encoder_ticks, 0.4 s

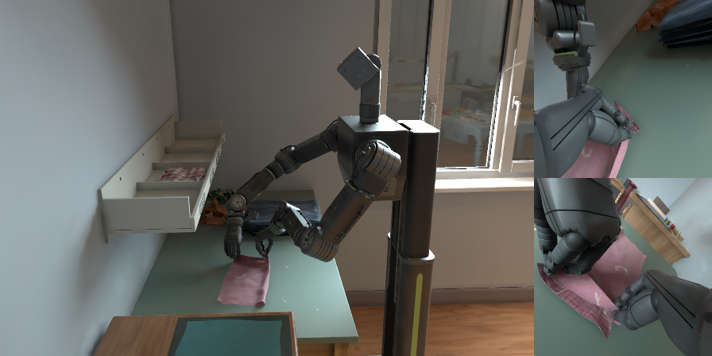R joints 55 39 -87 73 107 -44 -70, 502 -147 26, 0 0 -100, 11 99 0, 0, tips 13 28 104, 18 39 104, 3 39 105, -10 38 103, -24 40 92. L joints 31 -1 -78 85 -2 -73 61, 395 -154 38, 0 0 -100, -93 36 0, 0, tips 13 -33 105, 19 -43 106, 4 -41 105, -11 -38 102, -23 -40 92. Torso joints 787. Base. Camera 425 1480 867, -3 -95 -31, -100 3 -2
2673,2491,1061,2873,3263,1552,1255,0,13,28,104,18,39,104,3,39,105,-10,38,103,-24,40,92,2397,2036,1158,3018,2025,1216,2742,0,13,-33,105,19,-43,106,4,-41,105,-11,-38,102,-23,-40,92,787,0,0,2048

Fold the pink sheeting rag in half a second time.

2661,2492,1068,2859,3271,1550,1231,0,14,42,99,17,31,100,3,36,103,-10,38,103,-23,41,92,2397,2036,1158,3018,2025,1216,2742,0,14,-50,98,16,-33,102,4,-38,104,-11,-38,102,-23,-40,92,787,0,0,2048
